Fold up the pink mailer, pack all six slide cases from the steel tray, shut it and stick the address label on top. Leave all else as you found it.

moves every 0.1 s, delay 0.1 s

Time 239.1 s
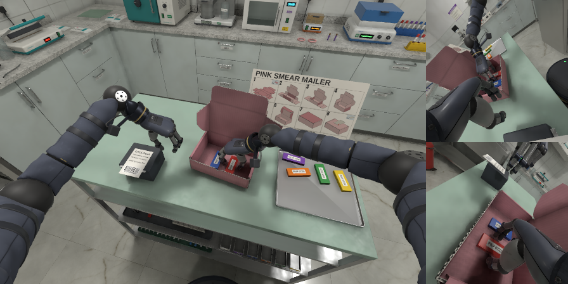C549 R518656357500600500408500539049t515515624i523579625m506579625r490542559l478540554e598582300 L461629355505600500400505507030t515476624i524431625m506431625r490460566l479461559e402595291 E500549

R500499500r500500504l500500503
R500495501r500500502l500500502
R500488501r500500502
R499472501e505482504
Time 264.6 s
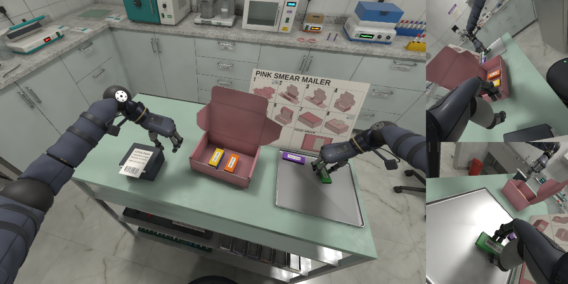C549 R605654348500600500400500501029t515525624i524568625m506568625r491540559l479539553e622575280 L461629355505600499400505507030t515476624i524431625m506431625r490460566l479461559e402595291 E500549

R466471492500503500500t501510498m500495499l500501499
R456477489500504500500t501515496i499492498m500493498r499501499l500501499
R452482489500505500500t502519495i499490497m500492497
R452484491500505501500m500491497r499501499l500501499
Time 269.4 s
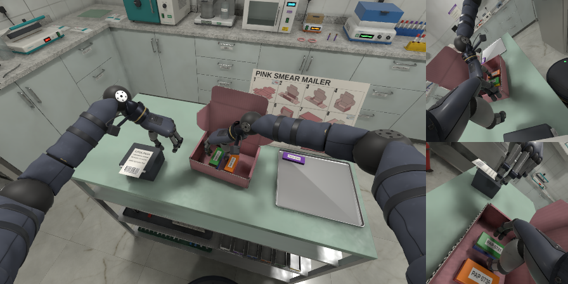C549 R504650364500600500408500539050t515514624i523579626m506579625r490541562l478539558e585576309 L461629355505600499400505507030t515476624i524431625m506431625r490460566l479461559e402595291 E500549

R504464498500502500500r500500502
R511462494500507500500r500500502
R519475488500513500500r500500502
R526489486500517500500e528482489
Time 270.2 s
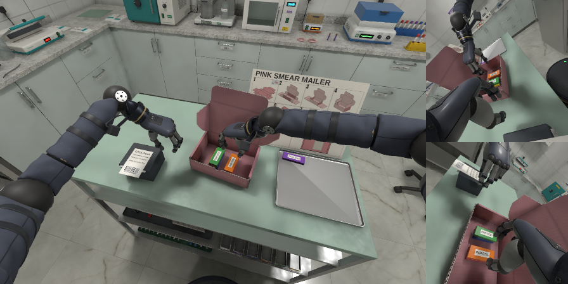C549 R517635358500600501422500563050t515514624i523579626m506579625r490540566l479539559e603564302 L461629355505600499400505507030t515476624i524431625m506431625r490460566l479461559e402595291 E500549

R526498487500519500500
R526498487500519500500
R527500487500519500500
R527502487499518500500
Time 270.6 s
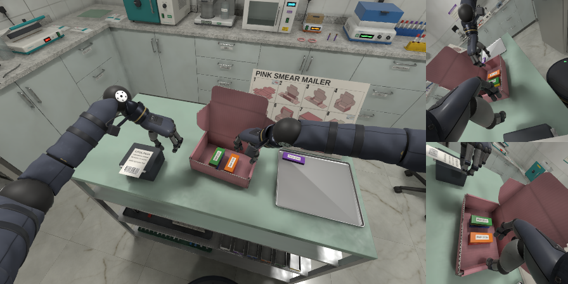C549 R530634351500600501447499585050t515514624i523579626m506579625r490540566l479539559e613565294 L461629355505600499400505507030t515476624i524431625m506431625r490460566l479461559e402595291 E500549

R527503488499518500500
R528504490500519499500e513501485
R529504492500519499500
R531506495500518500500
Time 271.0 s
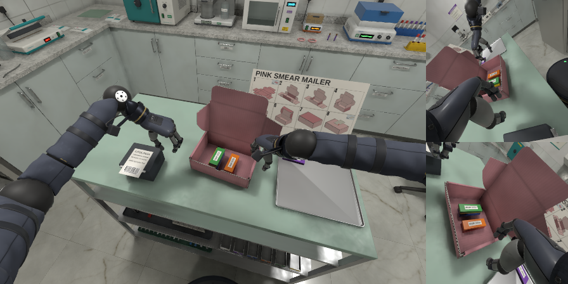C549 R542635346500600500473500596050t515514624i523579626m506579625r490540566l479539559e619567287 L461629355505600499400505507030t515476624i524431625m506431625r490460566l479461559e402595291 E500549

R534508500500518500500
R537509508499518500500
R539511517499518500500
R540512525500517500500e500501499
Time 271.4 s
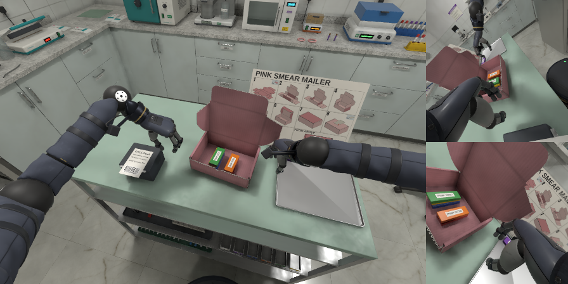C549 R557638347500600500500500600050t515514624i523579626m506579625r490540566l479539559e624568280 L461629355505600500400505507030t515476624i524431625m506431625r490460566l479461559e402595291 E500549

R540514530500516499500e498500503
R540514532500515499500e495501507
R539514533500515500500
R529509526501512500500
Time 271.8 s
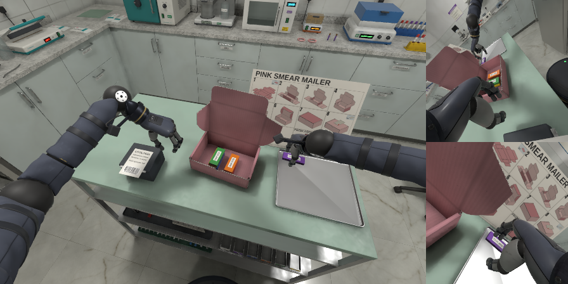C549 R575644359500600499525501597050t515514624i523579626m506579625r490540566l479539559e623569281 L461629355505600500400505507030t515476624i524431625m506431625r490460566l479461559e402595291 E500549

R513504512
hold
hold
hold
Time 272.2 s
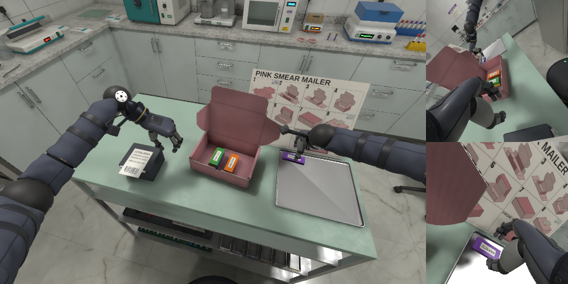C549 R582647366500600500535500594050t515514624i523579626m506579625r490540566l479539559e621570283 L461629355505600499400505507030t515476624i524431625m506431625r490460566l479461559e402595291 E500549

R500500500500501500500
R500505500t500501500i500499500m500499500
R500513499
R500518499
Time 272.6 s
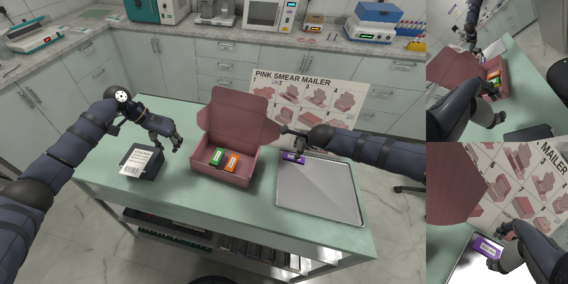C549 R582647366500600500536500593050t515514624i523579626m506579625r490540566l479539559e621570283 L461629355505600500400505507030t515476624i524431625m506431625r490460566l479461559e402595291 E500549

R499518499
R498513498
R498507495
R499503495
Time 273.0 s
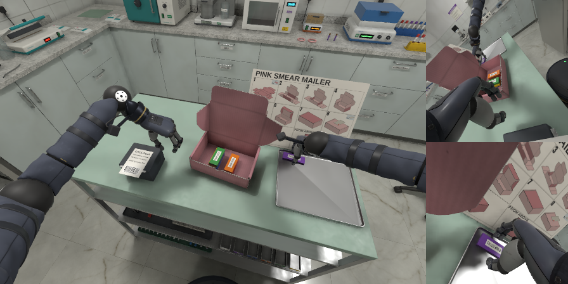C549 R582654365500600500535500594049t515515624i523579626m506578625r490540566l479539559e620574284 L461629355505600500400505507030t515476624i524431625m506431625r490460566l479461559e402595291 E500549

R500504497
R499504499
R499503500
R500501500
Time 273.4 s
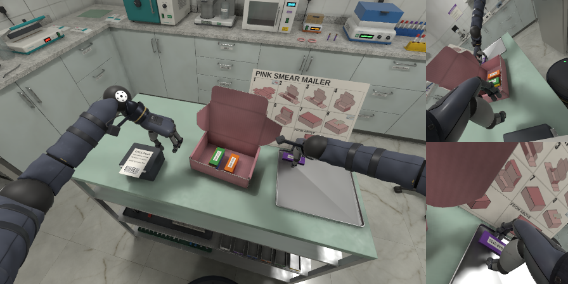C549 R581656364500600500535500594049t515515624i523579626m506578625r490540566l479539559e620575283 L461629355505600500400505507030t515476624i524431625m506431625r490460566l479461559e402595291 E500549

hold
hold
Rt500508500i500491500m500492500
Rt500504500i500497500m500498500
Rt501518497i499491498m500492498r500501498l500501499
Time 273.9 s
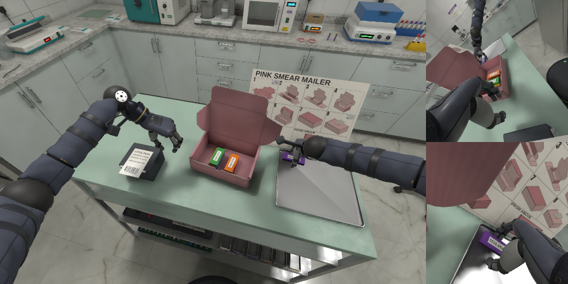C549 R581656364500600500535500594045t515517624i524576626m506576625r490540566l479539559e620575283 L461629355505600500400505507030t515476624i524431625m506431625r490460566l479461559e402595291 E500549

R500500500t500504500i500494500m500495500r500501500l500500501
Rt500502500i500496500r500500501l500500501
Rt500508498i500497499m500497499r500500501l501500500
Rt503526492i499490497m499491496r500500497l500500498
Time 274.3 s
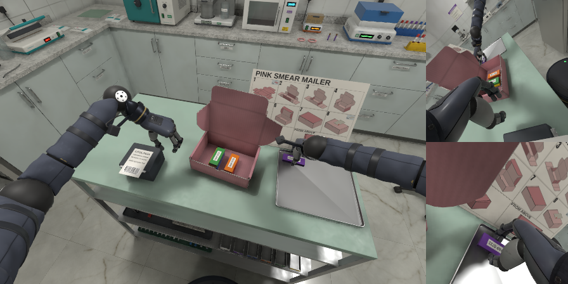C549 R581656364500600500535500593032t515523624i523570626m506570625r490541566l479539560e620575283 L461629355505600500400505507030t515476624i524431625m506431625r490460566l479461559e402595291 E500549

Rt505539483i498483494m499484493l501500497
Rt504538483i498481494m499483493r500500497
Rt504538483i498478493m499480492r500500497l501501497
R500497499
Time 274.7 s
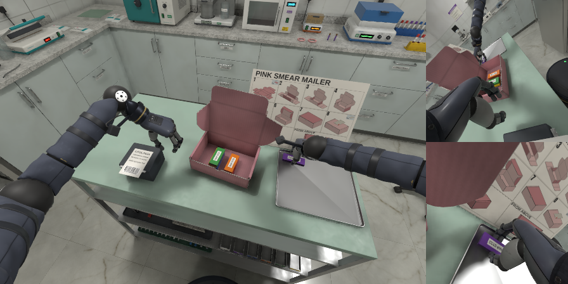C549 R581656364500600500535500594028t516528623i523570625m506570624r490540563l479539557e620575283 L461629355505600499400505507030t515476624i524431625m506431625r490460566l479461559e402595291 E500549

R500490500t504535485i498480494m500482493r500500497l500500498
R496480497500498500500t503531488i498484496m500485495r500500497l500500498
R489469491500495500500t502526491i498486497m500488496l500500498
R480468482500491500500t502521493i499488497m500490497r499501497l500501498e510483493
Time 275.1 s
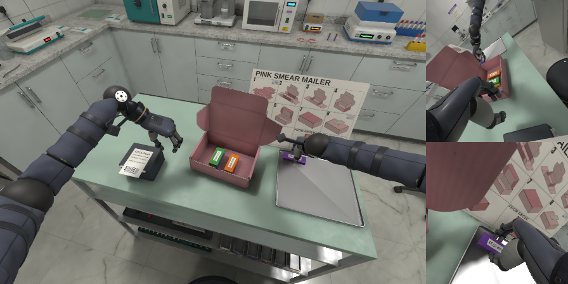C549 R581654364500600500535500594028t515527624i524570625m506570624r491540560l479540554e621573282 L461629355505600499400505507030t515476624i524431625m506431625r490460566l479461559e402595291 E500549

R470476472500486500500t501518495i499490497m500491497
R465483467500484499500t501515496i499491498m500492498l500501499
R464486467499483500500r500501499l500501499
R465488473499483500500t502520494i499490498m499491497
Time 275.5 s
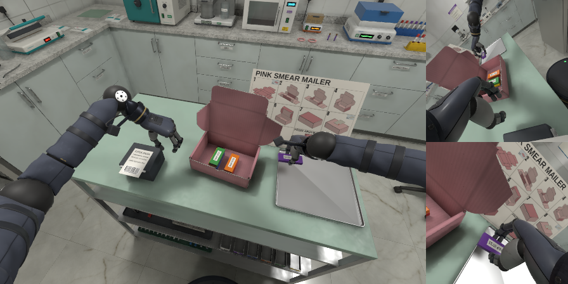C549 R569641353501600501517499599029t515526624i523570625m507570625r490541557l479541552e625568279 L461629355505600499400505507030t515476624i524431625m506431625r490460566l479461559e402595291 E500549

R468490480499483500500t502524493i499488497m499489496r500502499
R471491489500482500500t503526492i499487497m499488496
R474492497500482501500t503526491i499486496
R476494502500482501500e496493509
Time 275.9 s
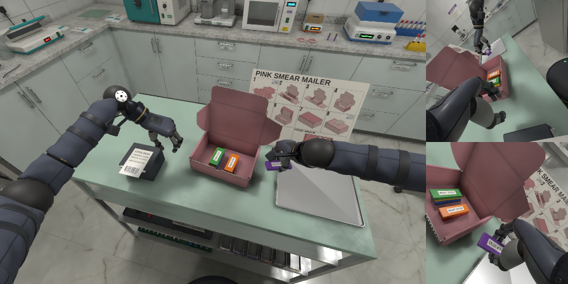C549 R555636344501600500490500600029t515526624i524570625m506570625r490543556l478541551e625567279 L461629355505600499400505507030t515476624i524431625m506431625r490460566l479461559e402595291 E500549

R477496505500482500500t502524492i498487497
R478496507500482500500
R479497509499482500500
R480497510500482501500t502522493i499488497m500490496
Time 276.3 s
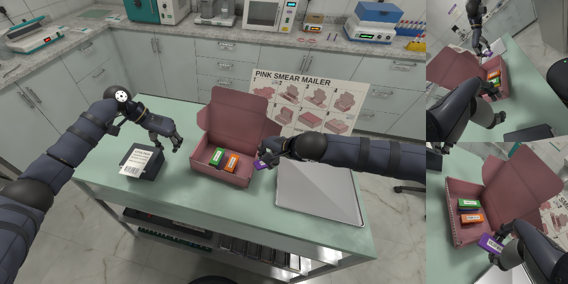C549 R545634345501600500464500593029t515527624i523570625m506570625r490543556l478541551e622565284 L461629355505600500400505507030t515476624i524431625m506431625r490460566l479461559e402595291 E500549

R480498509500482501500t502521494
R479499509500483500500t502520494i499489497m500490497
R479500509500483500500m500491497
R479501510500482500500
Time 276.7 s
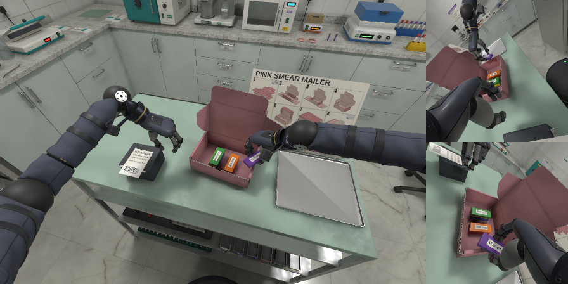C549 R536634349500600500440500580029t515526624i523570625m506570625r490543556l478541551e617563290 L461629355505600500400505507030t515476624i524431625m506431625r490460566l479461559e402595291 E500549

R480501510500482500500e485493516
R481501509500482500500e482494517
R481502509500482500500t502522493m500490497
R482502510500482500500
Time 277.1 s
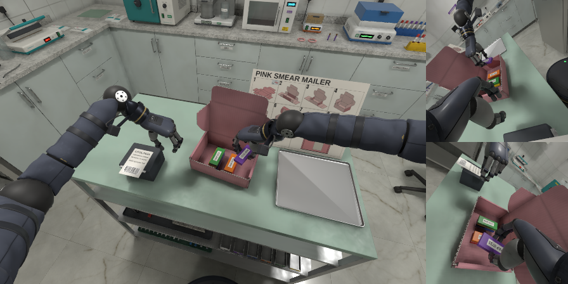C549 R528634353501600500423501564029t515526624i523570625m506570625r490543556l478541551e610561298 L461629355505600500400505507030t515476624i524431625m506431625r490460566l479461559e402595291 E500549

R482502511501482500500
R486502509501486501500
R493501504
hold
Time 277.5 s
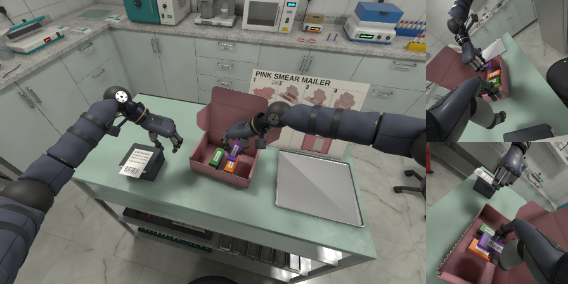C549 R519635358500600500408500539029t515526624i523570625m507570625r490543556l478541551e602564303 L461629355505600499400505507030t515476624i524431625m506431625r490460566l479461559e402595291 E500549

hold
hold
hold
R499515500
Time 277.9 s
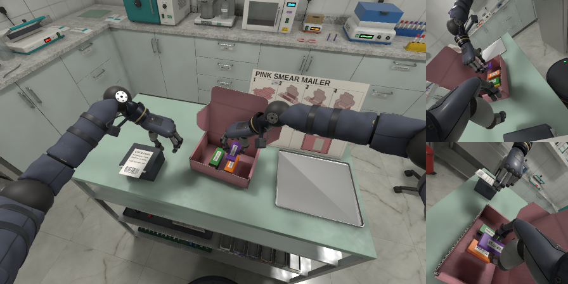C549 R519635358500600500408500539029t515526624i523570625m507570625r490543556l478541551e601565303 L461629355505600500400505507030t515476624i524431625m506431625r490460566l479461559e402595291 E500549

R498529499e493513502
R499531498e493513502
R500523499
R500518499
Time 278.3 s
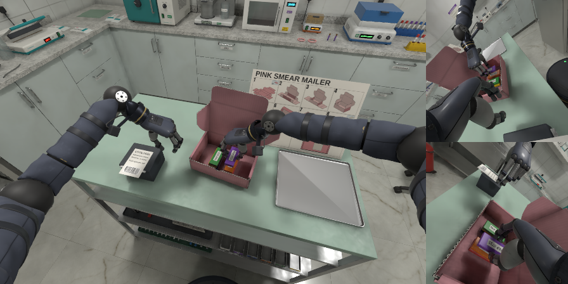C549 R519644358500600500408500539029t515526624i523570625m507570625r490543556l478541551e599569304 L461629355505600499400505507030t515476624i524431625m506431625r490460566l479461559e402595291 E500549

R499513499
R499507499
R500502500
hold
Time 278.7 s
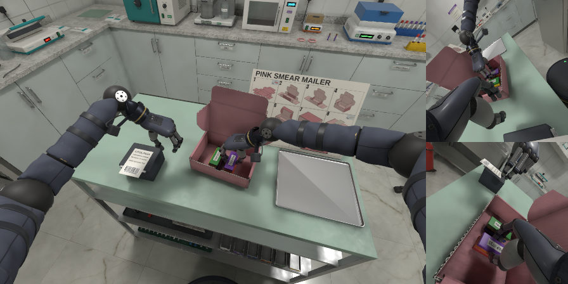C549 R518650357500600500408500539029t515526624i523570625m507570625r490543556l478541551e598572304 L461629355505600500400505507030t515476624i524431625m506431625r490460566l479461559e402595291 E500549

hold
Rt501511497i499494498m500495498 L512502503500506499500
R501501499t499500500i500499500m500499500 L525504506500511498500
R501497500t500499500i500501500m500501500 L531505507500513498500
R502490500t500498500i500503500m500503500 L531506507499514498500
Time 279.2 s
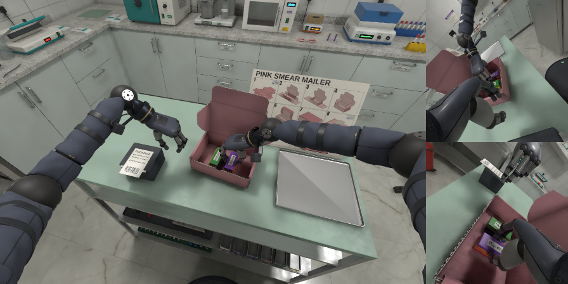C549 R519650357500600501408500539030t515525624i523570625m507571625r490543556l478541551e599572304 L466630357507600499401507515030t515476624i524431625m506431625r490460566l479461559e407595295 E500549

R502472500500501500500t500497500i500504500m500504500 L530505507500514498500
R502455498500502500500t500494500i500505500m500505500r500499502l500499501 L526506506500512498500
R506450493501507501500i500503500m500503500r500497503l500499504e519469493 L518512504500508499500
R511452488501512503500r500499505l500499503e523468488 L510519502500505499500
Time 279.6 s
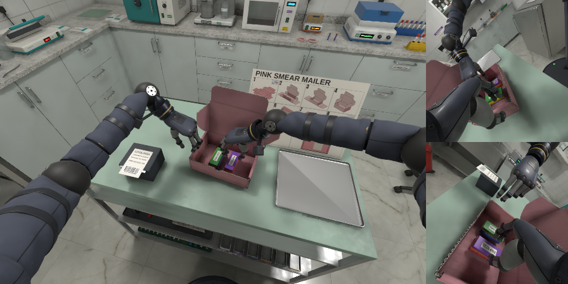C549 R519639357500600501408500540039t515521624i523575625m507575625r490543556l478541551e602566303 L479633359509600496407510534030t515476624i524431625m506431625r490460566l479461559e421593302 E500549

R512456487502515504500r500499503l501499505 L504523500
R511460488502517504500t500499500r500500502l501499504 L501524500
R510464491501518505500r500500502l501499504 L499525500
R509468496501517506500r500500502l500500502 L500524501
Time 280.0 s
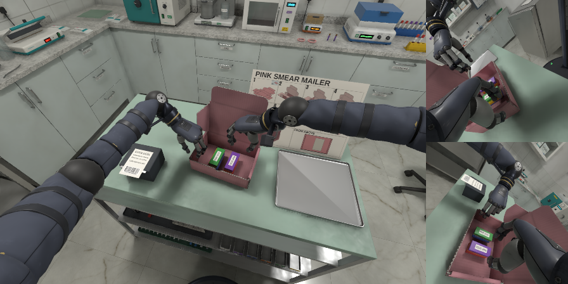C549 R524620352495600504419494559043t515518624i523576625m507576625r490541561l479539557e612555296 L481642360510599496408511539030t515476624i524431625m506431625r490460566l479461559e426595303 E500549

R508473502500516507500r500500502l500500502 L500515501
R508477507500516508500r500500502 L500505500
R507479510500516508500r500500502
R507481511500516509500r500500502
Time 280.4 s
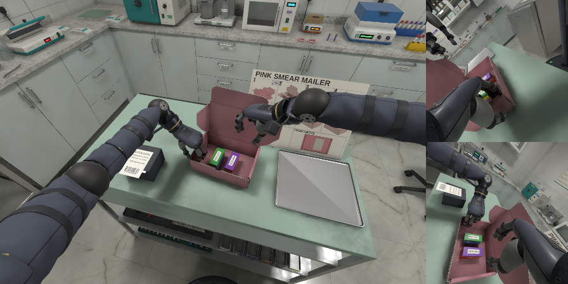C549 R527608353486599508438485577044t515518624i523576625m507576625r490541564l478539560e618553290 L481649360510599496408511538030t515476624i524431625m506431625r490460566l479461559e428596303 E500549

R507482511500516509500
R507482511500516509500
R507483511501516508500e504499496
R507485511501516508500e502499497 L500500500
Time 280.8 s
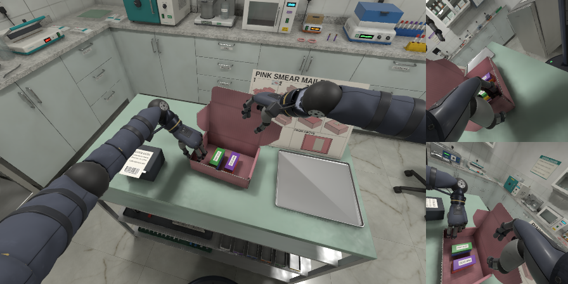C549 R530600357477597512457479588044t515518624i523576625m507576625r490541566l478539560e621554288 L481649360510599496408511538030t515476624i524431625m506431625r490460566l479461559e428596303 E500549

R506484511500516509500
R506484511500516509500
R507484511501516509500
R507484512501516509500
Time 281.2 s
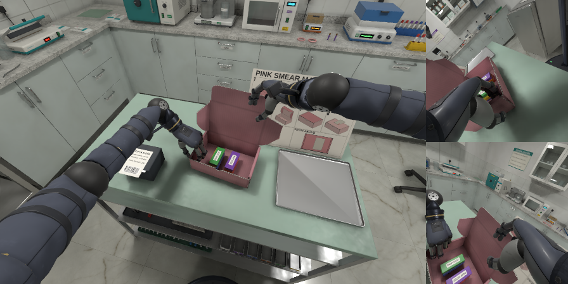C549 R533591363467592520486475596044t515518624i523576625m507576625r490541566l478539560e621553287 L481648360510599496408511538030t515476624i524431625m506431625r490460566l479461559e428596303 E500549

R507484513500515509500
R506486515500515508500
R503492526500512506500
R499497535501508504500e485500517
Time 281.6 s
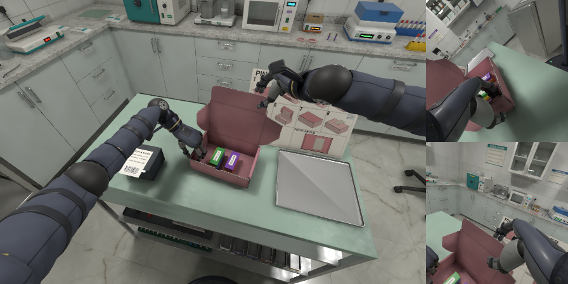C549 R536584369461587529513474596044t515518624i523576625m507576625r490541566l478539560e620554288 L481648360510599496408511538030t515476624i524431625m506431625r490460566l479461559e428596303 E500549

R498500525500504502500
R499500509500502501500
hold
R501499497501500500500
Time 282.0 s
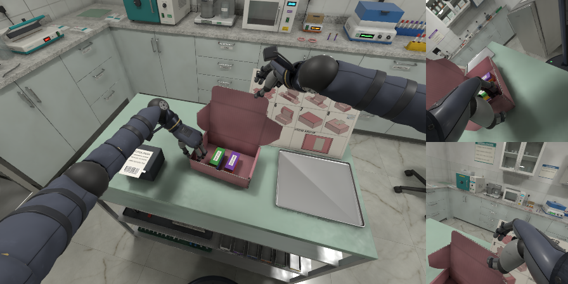C549 R535584379459586532521475595044t515518624i523576625m507576625r490541566l478539560e616554293 L481649360510599496408511538030t515476624i524431625m506431625r490460566l479461559e428596302 E500549

hold
Lt500496500i500503500m500504500
Lt500495500i500504500m500505500
Lt500495500i500504500m500505500
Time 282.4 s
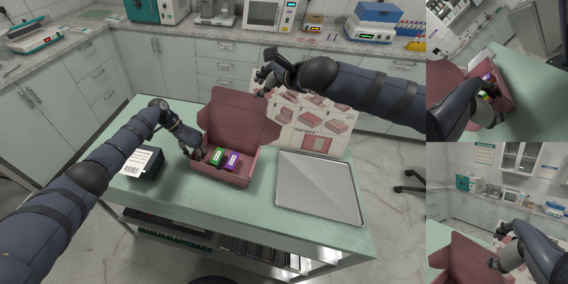C549 R535584379459585533521474594044t515518624i523576625m507576625r490541566l478539560e616554293 L481648360510599496408511538028t515475624i524432625m506432625r490460566l479461559e428596303 E500549

Lt500496500i500504500m500505500
Lt500496500i500504500m500505500
Lt500496500i500505500m500505500
Lt500496500i500505500m500505500
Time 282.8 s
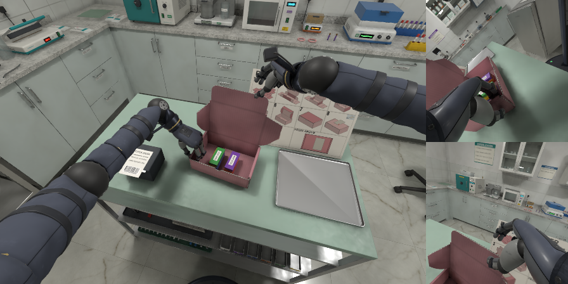C549 R535584379459585533521474594044t515518624i523576625m507576625r490541566l478539560e616554293 L481648360510599496408511538017t515470624i524437625m506438625r490460566l479461559e428596303 E500549

Lt500496500i500505500m500505500
Lt500496500i500505500m500505500
Lt500501500i500505500m500501500
Lt500496499i499502500m500503499
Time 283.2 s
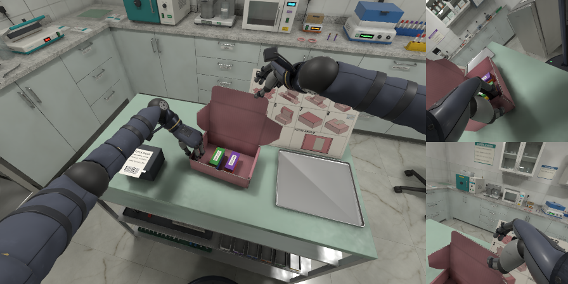C549 R535584379459585533521474594044t515518624i523576625m507576625r490541566l478539560e616554293 L481648360510599496408511538008t515466625i524443626m506443626r490460566l479461559e428596303 E500549

Lt501488496i499504498m500506497r500500498l500499498
Lt502480493i498507496m499509495r500500497l500500497
L499500498500498500500t502479492i498509496m499510495r500500497l501500497
L500498495500497500500r500500497l501499497
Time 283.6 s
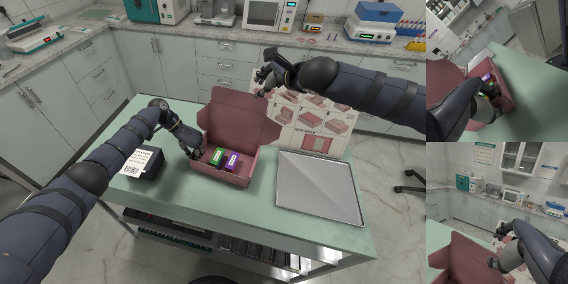C549 R535584379459585533521474594044t515518624i523576625m507576625r490541566l478539560e616554293 L481648360510599496408511538005t515465624i524444625m507444626r490460565l479461558e428596303 E500549

L500498491500495500500r500500497l501499497e485506491
L501499488500493500500m499510495r500500497
L501500485500493500500r500500497l500500498
L501499485500493499500
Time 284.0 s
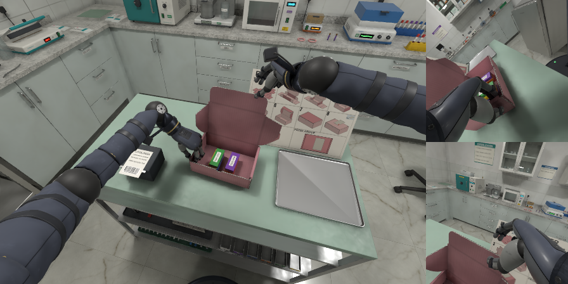C549 R535584379459585533521474594044t515518624i523576625m507576625r490541566l478539560e616554293 L481648358510599497406510533004t515464624i523444625m506444626r490460561l479460554e422599299 E500549

R500500500 L501498488500493500500r500499498l500499498
L501499491500494500500
L501504494
L501509497r499499498l500499499
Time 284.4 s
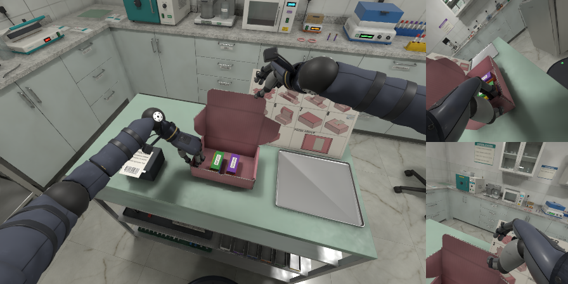C549 R535584379459585533521474594044t515518624i523576625m507576625r490541566l478539560e616554293 L482648352510599498403510522004t515464624i523445625m506444626r490459558l479459552e416603293 E500549

L500511499
L500515499
L499519499
L499521499
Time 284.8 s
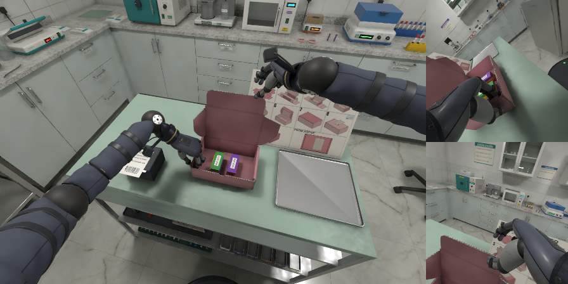C549 R536584379459585533521474594044t515518624i523576625m507576625r490541566l478539560e616554294 L482650352511599499403511521004t515464624i523445625m506445625r490458556l478458551e417604293 E500549

L499518499
hold
hold
R497508503t500504500i500496500m499496500
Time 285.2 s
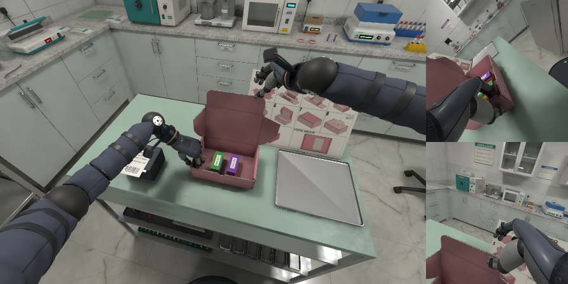C549 R535584379459585533521474594044t515518624i523576625m507576625r490541566l478539560e616555294 L482651352511599500403511522004t515464624i523445625m506445625r490458556l478458551e417605294 E500549

R495514502t500511500i500489500m499489500
R493517502499501500500t500504500i500499500m500498500l500500499
R493517502i500499500m500499500
R493517502500501500500t500503500i500496500m500496500
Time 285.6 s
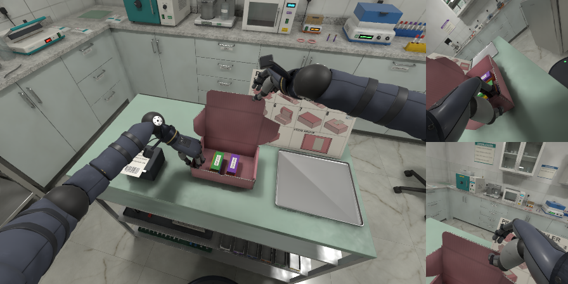C549 R534587379459585533521474594030t515524624i523569625m506569625r490541566l478539560e615557295 L482650352511599500403511522004t515464624i523445625m506445625r490458555l478458551e417605293 E500549

R494516502500502500500t500503500i500495500m500495500l501500500
R497511502t500504500i500496500m500496500
R499505503t500504499
Rt501510498i500495499m500496499r500500498l500500498
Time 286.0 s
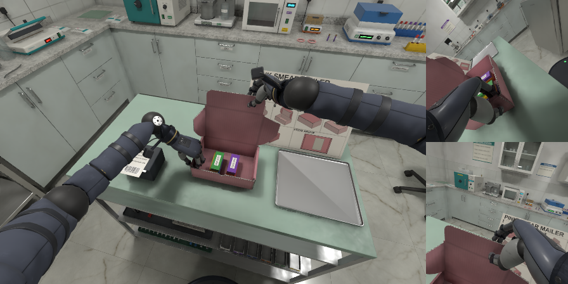C549 R531594378460585534524474594025t515526624i523566625m506566625r490541566l479539559e613560296 L482650352511599500403511522004t515464624i523445625m506445625r490458555l478458551e417605293 E500549

Rt500501500i500499500m500499500r500499500l500500501
Rt500505499i500496499m500496499r500500499l500500499
Rt499496501i500502500m500502500r500500501l500500501
R500502504r500500501
